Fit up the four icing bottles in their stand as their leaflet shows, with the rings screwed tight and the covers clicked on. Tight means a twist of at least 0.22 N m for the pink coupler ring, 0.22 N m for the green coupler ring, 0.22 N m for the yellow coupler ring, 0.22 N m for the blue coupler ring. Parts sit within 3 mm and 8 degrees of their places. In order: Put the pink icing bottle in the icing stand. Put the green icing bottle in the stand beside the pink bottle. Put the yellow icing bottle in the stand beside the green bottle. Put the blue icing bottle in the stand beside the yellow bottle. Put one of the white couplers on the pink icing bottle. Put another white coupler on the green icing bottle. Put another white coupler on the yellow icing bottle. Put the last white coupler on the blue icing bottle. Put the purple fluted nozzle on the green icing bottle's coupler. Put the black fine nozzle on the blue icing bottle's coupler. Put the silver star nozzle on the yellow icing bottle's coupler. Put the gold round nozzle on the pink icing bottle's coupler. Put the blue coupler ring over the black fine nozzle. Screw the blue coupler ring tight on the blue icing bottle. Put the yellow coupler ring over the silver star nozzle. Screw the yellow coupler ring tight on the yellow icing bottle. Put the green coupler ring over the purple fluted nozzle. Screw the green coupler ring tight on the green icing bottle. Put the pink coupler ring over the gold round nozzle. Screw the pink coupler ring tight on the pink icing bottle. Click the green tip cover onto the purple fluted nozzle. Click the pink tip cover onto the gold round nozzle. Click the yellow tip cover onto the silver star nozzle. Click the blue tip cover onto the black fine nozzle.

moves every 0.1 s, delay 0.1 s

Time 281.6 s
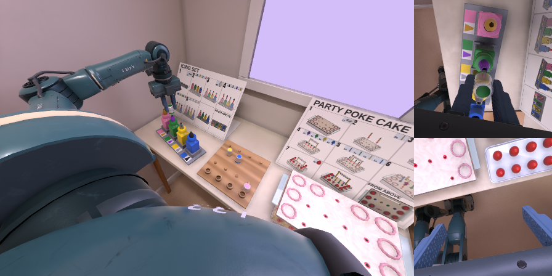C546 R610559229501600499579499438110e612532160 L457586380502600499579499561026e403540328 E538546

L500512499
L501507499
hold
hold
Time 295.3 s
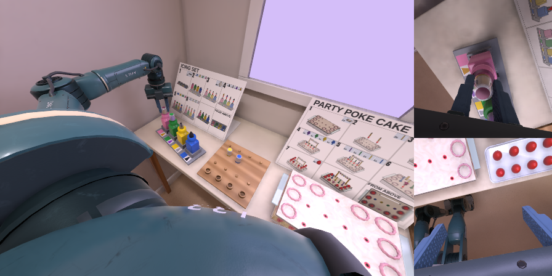C546 R610559229501600499579499438110e612532160 L444597395501600498598500522026e407541330 E538546

L500500500
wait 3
L500500500500500500515
L500500500500500500513
hold
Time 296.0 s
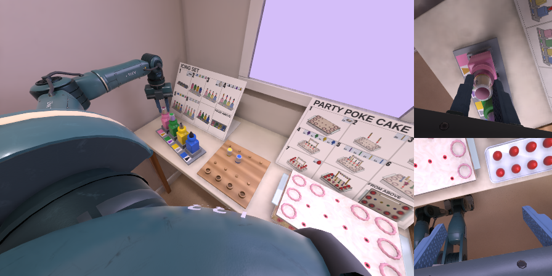C546 R610559229501600499579499438110e612532160 L444597395501600498598500522036e406541330 E538546

hold
L500499500
L500494501
L501486500
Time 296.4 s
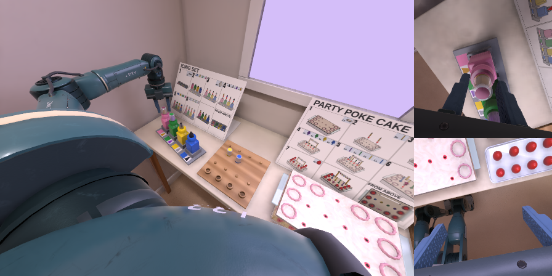C546 R610559229501600499579499438110e612532160 L444596395501600498598500522039e406541330 E538546

L507476497
L516470492501500500503
L529481485
L539497479500500500495
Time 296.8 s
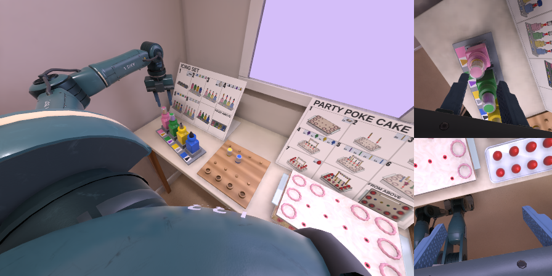C546 R610559229501600499579499438110e612532160 L451586392501600500598499522042e407540331 E538546

L544507477
L543509477
L544510475
L544511475
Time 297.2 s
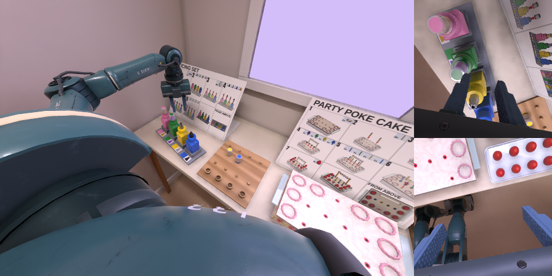C546 R610559229501600499579499438110e612532160 L471590381500600500598500522037e412543335 E538546

L544512476
L543513477
L541515476
L541518475
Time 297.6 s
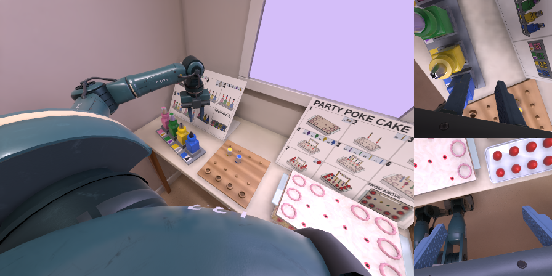C546 R610559229501600499579499438110e612532160 L490596370500600499598500522037e422549339 E538546

L541520477
L541522478
L540522478
L538521478
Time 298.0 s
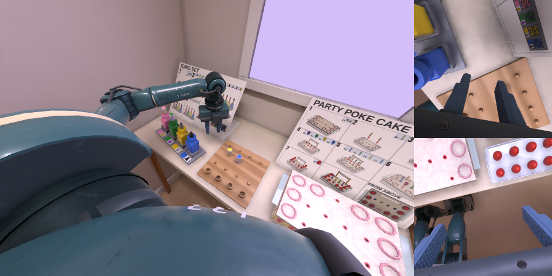C546 R610559229501600499579499438110e612532160 L508605360500600499598500522037e436557342 E538546

L536522479
L532523481
L522520487
L511517493
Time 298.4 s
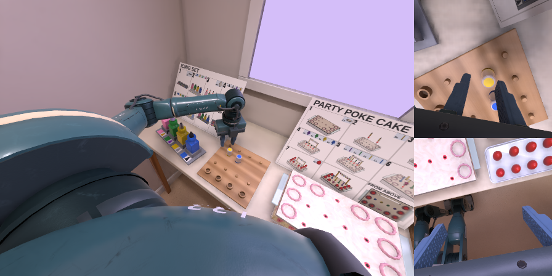C546 R610559229501600499579499438110e612532160 L521614352500600499598500522037e447563342 E538546

L504510498
hold
L500500500
hold
L500501500
L501506500
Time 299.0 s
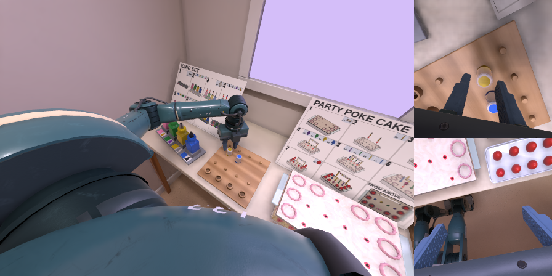C546 R610559229501600499579499438110e612532160 L523617352501600499598499522037e448564342 E538546

L503513500
L503516500
L502516499
L501510500
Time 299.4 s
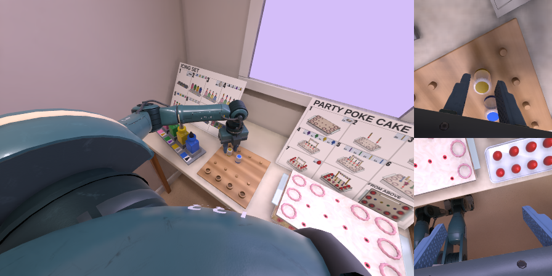C546 R610559229501600499579499438110e612532160 L524624351501600499598500522037e449566341 E538546

L500504500
L500501500
hold
L500500500500500500481
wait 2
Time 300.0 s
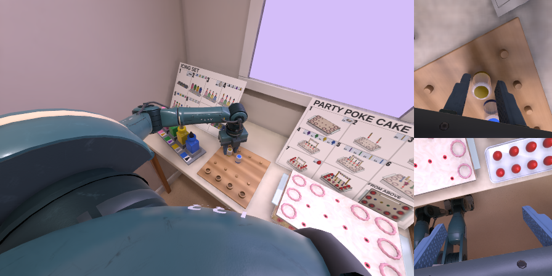C546 R610559229501600499579499438110e612532160 L524625352501600499598499522037e449567341 E538546

hold
hold
hold
hold
hold
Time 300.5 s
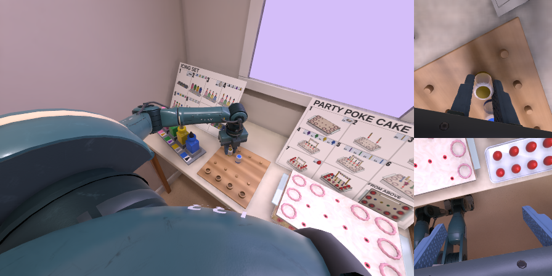C546 R610559229501600499579499438110e612532160 L524625352501600499598499522026e449567341 E538546

L500499500
L500492501
L498483501
L487475504
L474471508
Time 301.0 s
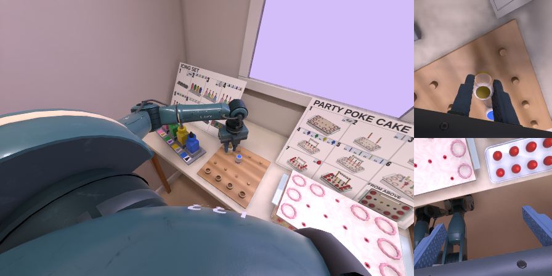C546 R610559229501600499579499438110e612532160 L521618352501600500598499522026e447564342 E538546

L464471511
L459472512499500501490
L459472512
L459472512
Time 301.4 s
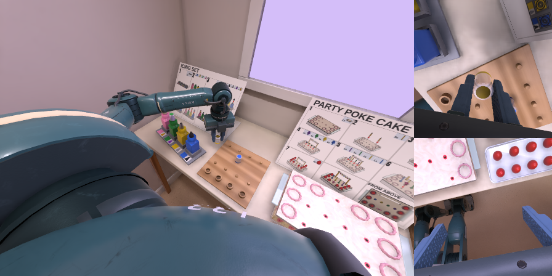C546 R610559229501600499579499438110e612532160 L504605357501600499598500522026e432556341 E538546

L458472513500500500500
L459474513
L458473513
L458473513
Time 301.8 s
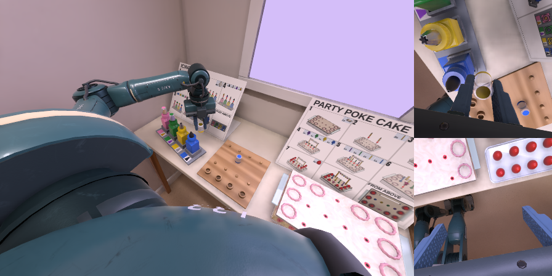C546 R610559229501600499579499438110e612532160 L486593363501600499598499522026e416547336 E538546

L460475512
L462478512
L474492509
L488507504
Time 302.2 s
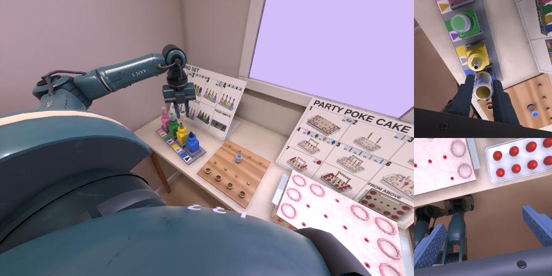C546 R610559229501600499579499438110e612532160 L470584368501600499598499522026e406540330 E538546

L496515500
L499515499
L499509499
L500503500
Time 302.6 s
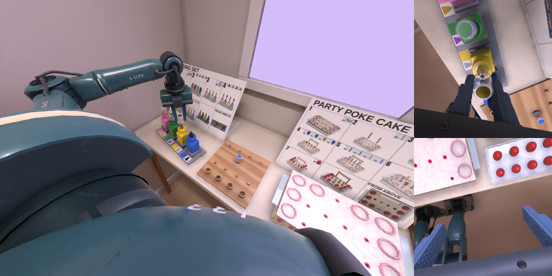C546 R610559229501600499579499438110e612532160 L469590368500600499598500522026e405540329 E538546

hold
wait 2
L500501500
L500503500
L499505500
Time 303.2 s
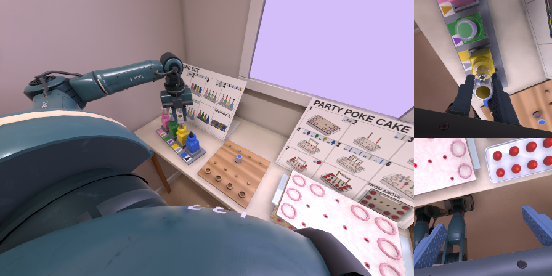C546 R610559229501600499579499438110e612532160 L469590368501600499598500522026e405540329 E538546

L499505500
L500505500
L500505500500501500500
L500505500500507500500
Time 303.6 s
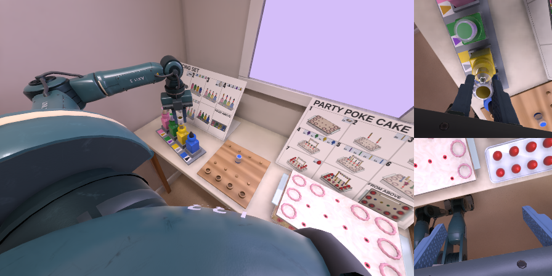C546 R610559229501600499579499438110e612532160 L469593368501600499598500522026e405541329 E538546

L499505500500514500500
L500505500500517500500
L500504500500518500500
L500504500500518500500
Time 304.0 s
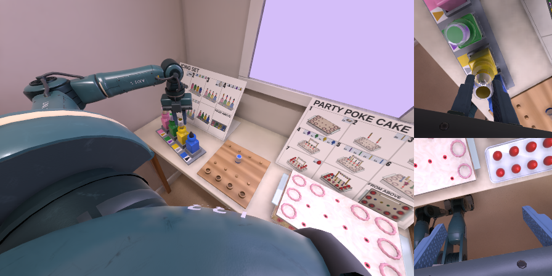C546 R610559229501600499579499438110e612532160 L469595368500600499600500501026e405541329 E538546

L500504500500517500500
L500504500500511500500
L500504500
L501504500
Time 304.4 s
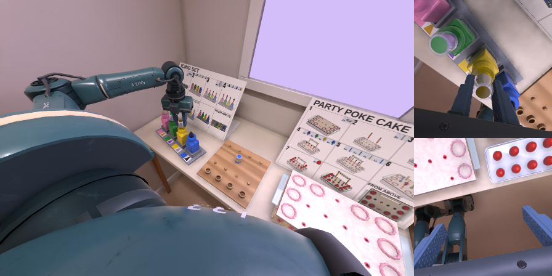C546 R610559229501600499579499438110e612532160 L469597368500600499598500481026e405541329 E538546

L501504500
hold
hold
L500500500
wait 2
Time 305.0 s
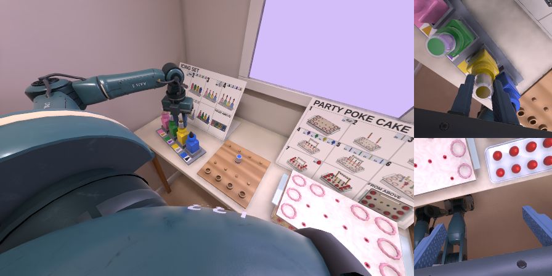C546 R610559229501600499579499438110e612532160 L469597368500600499598500481026e405541329 E538546

hold
L500500500500500500515
L500500500500500500513
hold
hold
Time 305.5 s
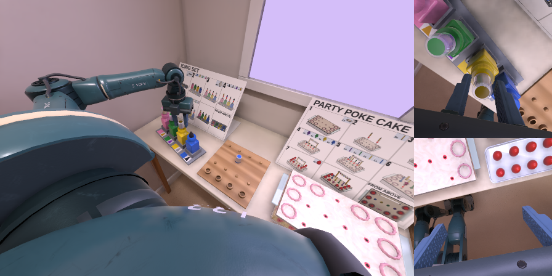C546 R610559229501600499579499438110e612532160 L469597368500600499598500481039e405541329 E538546

hold
L500494500
L500486500
L504473499
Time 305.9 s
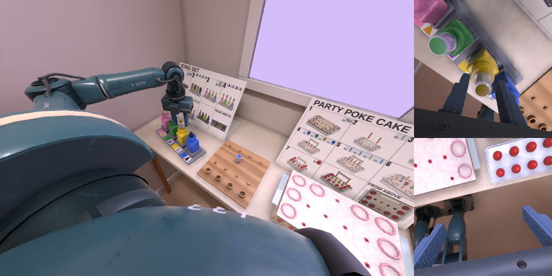C546 R610559229501600499579499438110e612532160 L469594368500600499598499481039e405541329 E538546

L508462496
L521474491
L535497486500501500503
L544514483
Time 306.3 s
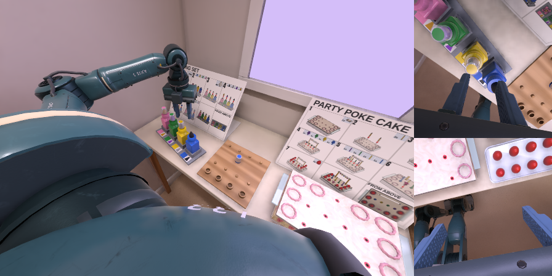C546 R610559229501600499579499438110e612532160 L478585364500600499598499480042e411543334 E538546

L546521481500500500496
L546524481
L545524481
L546525481
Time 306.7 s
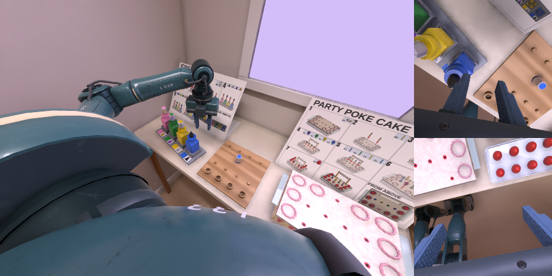C546 R610559229501600499579499438110e612532160 L499595356500600499598500480038e426552340 E538546

L546525481
L546525481
L545524480500500500503
L543524482
